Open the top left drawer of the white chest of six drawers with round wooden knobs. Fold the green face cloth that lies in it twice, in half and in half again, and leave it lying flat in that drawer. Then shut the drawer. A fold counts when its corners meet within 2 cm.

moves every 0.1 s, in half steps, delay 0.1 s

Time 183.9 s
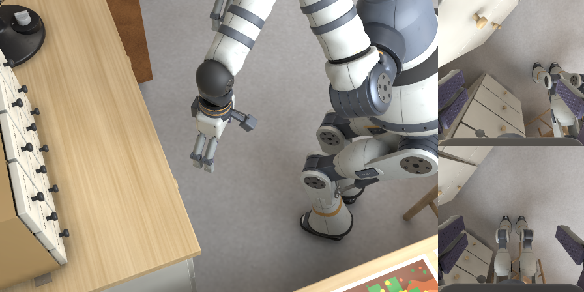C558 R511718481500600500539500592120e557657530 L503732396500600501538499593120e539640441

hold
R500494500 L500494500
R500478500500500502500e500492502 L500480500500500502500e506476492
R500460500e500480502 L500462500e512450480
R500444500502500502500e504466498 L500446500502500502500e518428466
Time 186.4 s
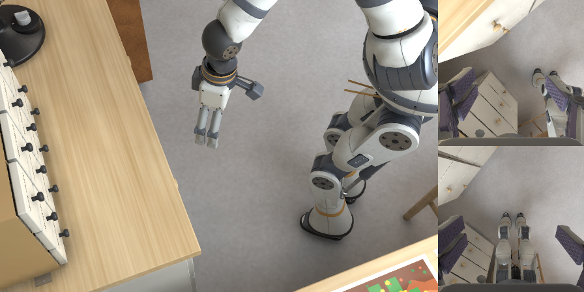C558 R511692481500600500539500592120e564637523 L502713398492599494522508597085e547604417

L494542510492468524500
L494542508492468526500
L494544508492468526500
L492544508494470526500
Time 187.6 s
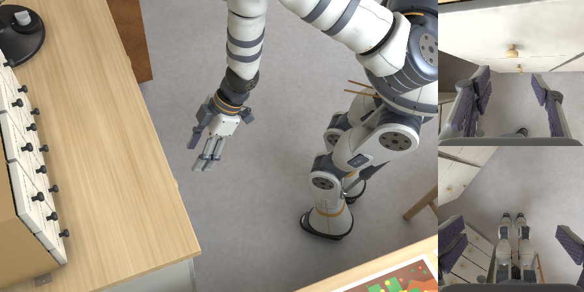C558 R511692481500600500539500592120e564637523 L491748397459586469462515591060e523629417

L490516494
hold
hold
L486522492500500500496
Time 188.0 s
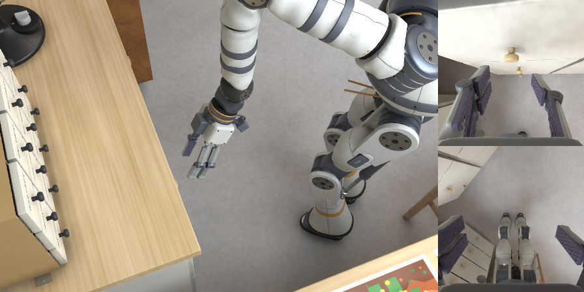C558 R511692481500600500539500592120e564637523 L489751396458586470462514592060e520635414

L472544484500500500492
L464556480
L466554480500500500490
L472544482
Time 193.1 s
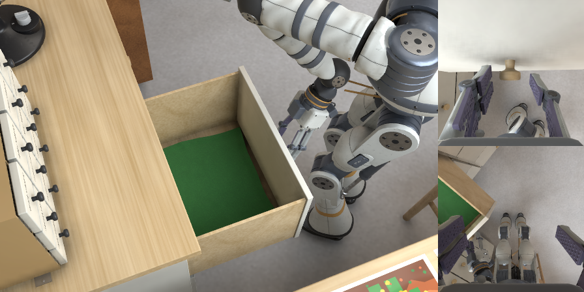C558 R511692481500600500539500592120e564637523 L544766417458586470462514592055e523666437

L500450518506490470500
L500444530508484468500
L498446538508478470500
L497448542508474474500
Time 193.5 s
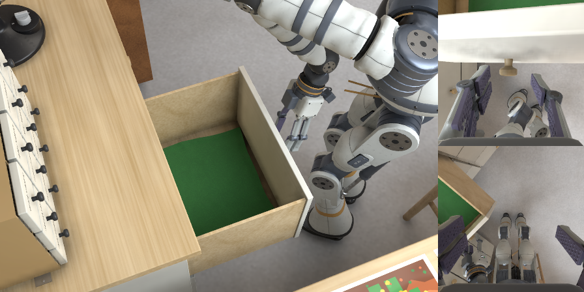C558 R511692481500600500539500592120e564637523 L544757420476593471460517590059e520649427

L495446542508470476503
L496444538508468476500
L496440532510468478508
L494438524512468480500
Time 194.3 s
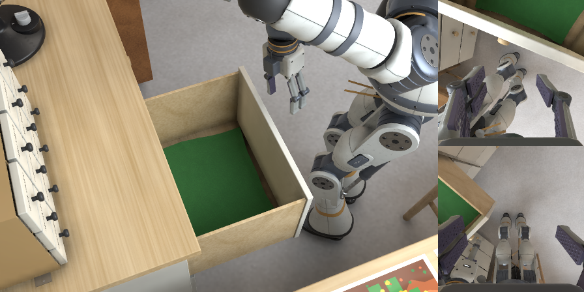C558 R511692481500600500539500592120e564637523 L542733431514598485431520570074e522626395

L448464463510464494515
L433480447508464500500
L423496435506464506517
L419506431504466508500
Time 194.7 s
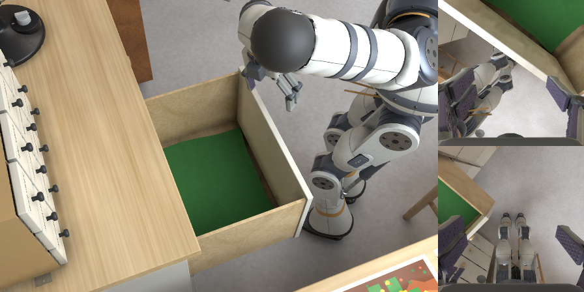C558 R511692481500600500539500592120e564637523 L532724424520598498417518552099e528627371

L427510437502470508511
L439508447500476508500
L460506465498484506500
L480502482498492504500
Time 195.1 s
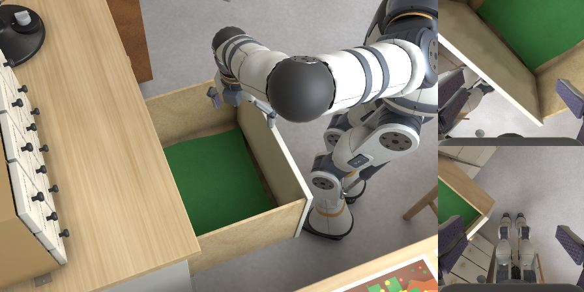C558 R511692481500600500539500592120e564637523 L517726412515599506407512534120e533633357

L494502494
hold
hold
L504524484492492498485
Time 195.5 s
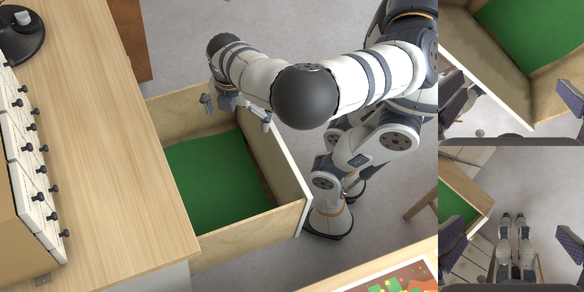C558 R511692481500600500539500592120e564637523 L515726410513599506406511531120e534634355

L508550466484484492466
L515570454478478490500
L519574450476476490460
L525576450474476492460
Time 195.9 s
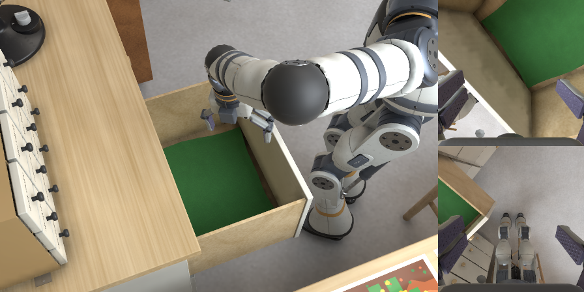C558 R511692481500600500539500592120e564637523 L516735404518598498404518521120e530635359

L529578450474476494460
L533580452476474498500
L537582454482472500460
L541582457488468504460
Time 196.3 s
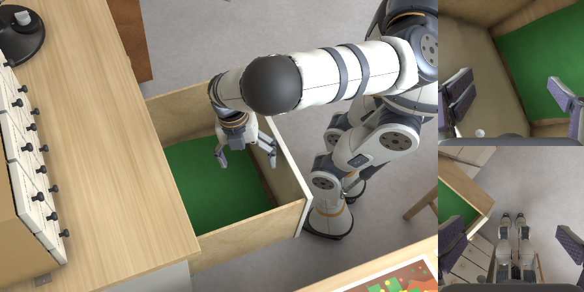C558 R511692481500600500539500592120e564637523 L522751394525596484403525499090e523642366

L543582457494466506460
L543578459498466508466
L542574463502468510484
L534562470504472508500
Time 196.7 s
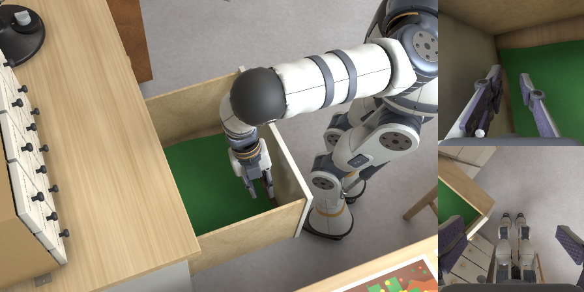C558 R511692481500600500539500592120e564637523 L531768385526595484406522475027e520652367

L526546476502478506500
L514524486502488504500
L506508496
hold
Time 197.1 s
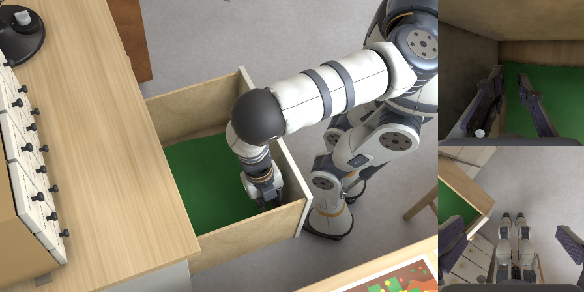C558 R511692481500600500539500592120e564637523 L536778380524596489410518461021e521659364

hold
hold
L500514498500500502500
L502526498
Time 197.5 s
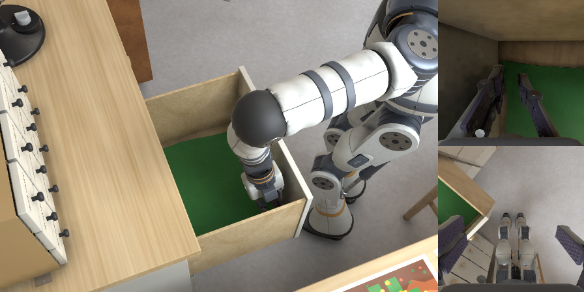C558 R511692481500600500539500592120e564637523 L536779380524597489410518461021e521659364

L504532498498500502500
L504530498498500504500
L502528498
L502522498
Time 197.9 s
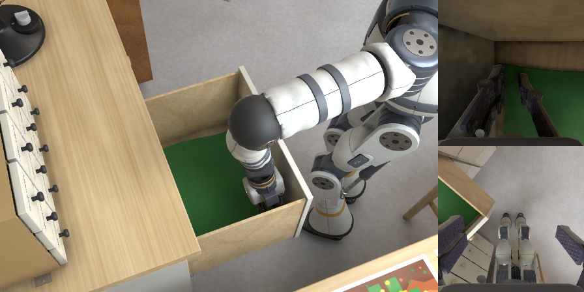C558 R511692481500600500539500592120e564637523 L537785380522597488409516461021e520665365

L502514500
hold
hold
L500502500
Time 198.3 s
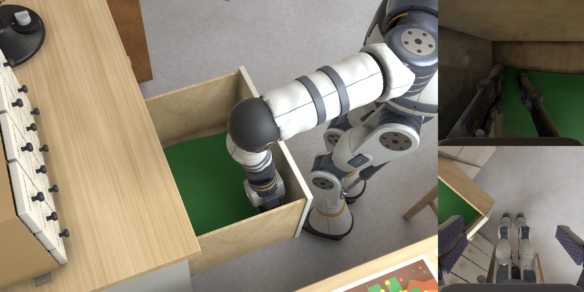C558 R511692481500600500539500592120e564637523 L537787380521597488409515461021e520667366

L500504500
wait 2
L492502496500500500515
L484502494
L486502494498500504500
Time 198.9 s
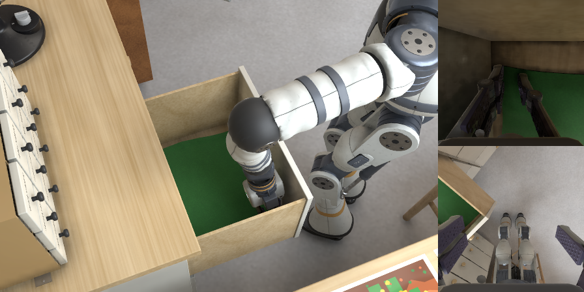C558 R511692481500600500539500592120e564637523 L536788379521597488409515461021e520667366

L492502496496502510500
L496504496496502512500
L494504496496502512500
L494504498494500512500
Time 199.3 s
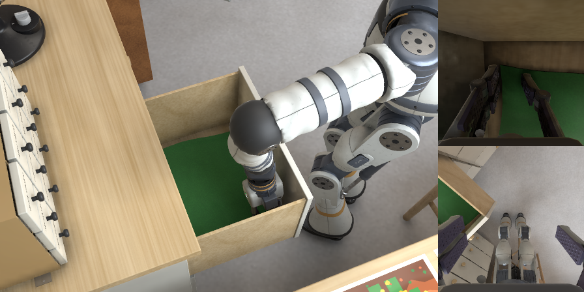C558 R511692481500600500539500592120e564637523 L535788378515598486408509461035e520668365

L494504498494500512490
L494502498
L492502496500502504490
L490502496
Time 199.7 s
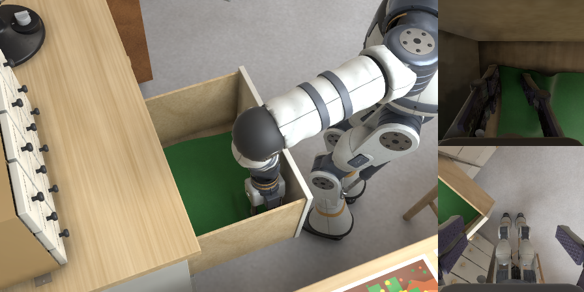C558 R511692481500600500539500592120e564637523 L534788378509598483408502461032e521669363

L492502496500500500490
L490504496500498500490
L490504496500500500490
L490504496
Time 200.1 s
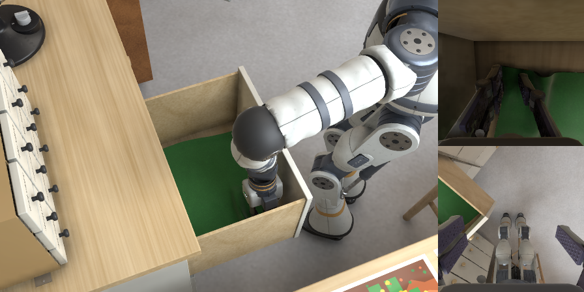C558 R511692481500600500539500592120e564637523 L532788377509598483408502461026e521669363

L492504496498500500490
L496502498498500500492
L498502498500500500492
hold
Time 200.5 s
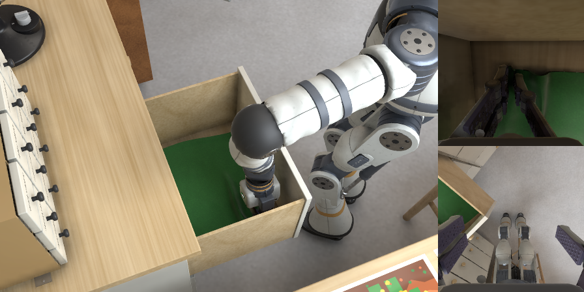C558 R511692481500600500539500592120e564637523 L531788377509598483408501462007e521669364

hold
hold
L494476498498500502500
L488448496496502504500
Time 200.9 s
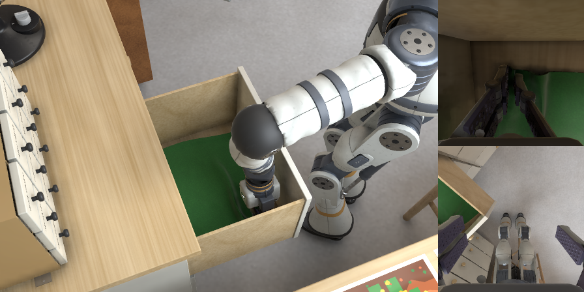C558 R511692481500600500539500592120e564637523 L531788377509598483408501462007e521668363

L478426496494504508500
L472418492492506508500
L456420485490506510500
L442430479488508512500
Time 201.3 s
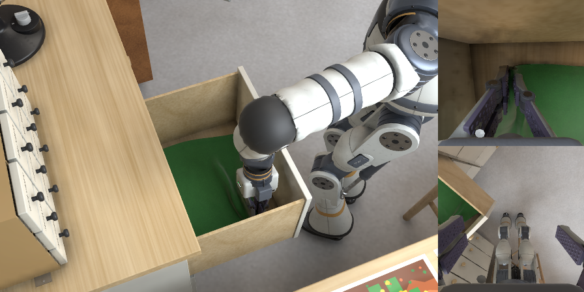C558 R511692481500600500539500592120e564637523 L526773376502598479407495465007e524657359

L428444475486508512500
L420458473486508514500
L412476471484510516500
L410492469482510518500
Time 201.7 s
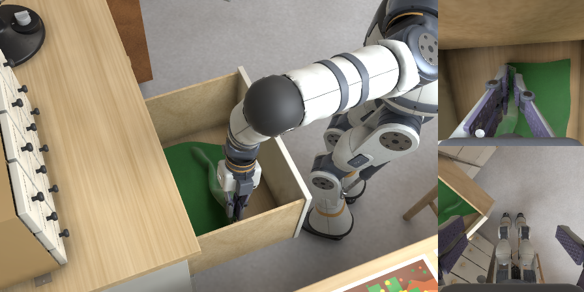C558 R511692481500600500539500592120e564637523 L511762370492595471406483471006e525646360

L412512471482510518500
L414530471484510518500
L420546473486510516500
L428558477488508512500
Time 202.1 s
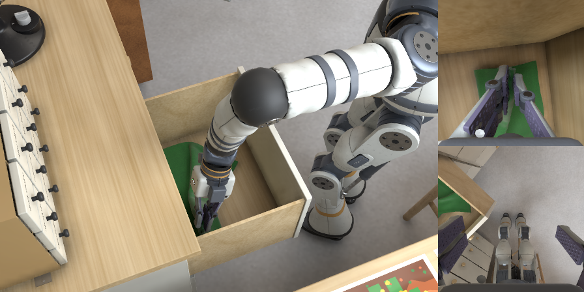C558 R511692481500600500539500592120e564637523 L494766364479590461407470480006e521650367

L440568481490506508500
L452574485494506504500
L466566490
L478552492
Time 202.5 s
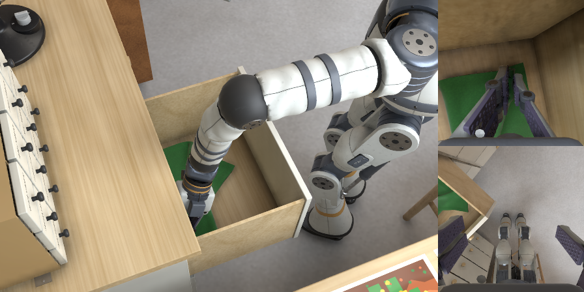C558 R511692481499600500539500592120e564637523 L482780360475586456407466486006e516664375

L488528496
hold
hold
hold
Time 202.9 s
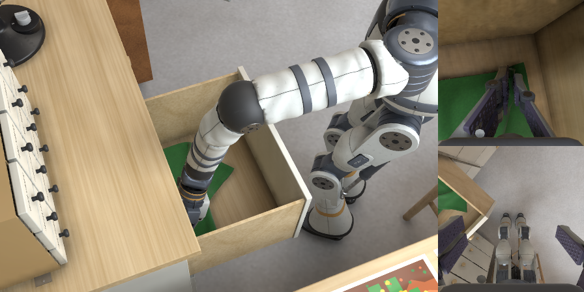C558 R511692481500600500539500592120e564637523 L480785360474586457407465486006e515671378

hold
L500502500500500500522
hold
hold
hold
